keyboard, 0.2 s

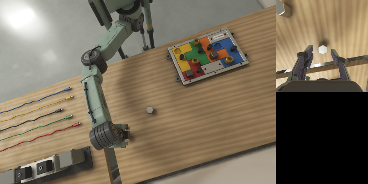R -176 701 8, 1 100 0, 7 0 -100, 56. Base. Camera 769, -16 94 29, 99 16 0

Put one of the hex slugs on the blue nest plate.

> a1 f24 s2
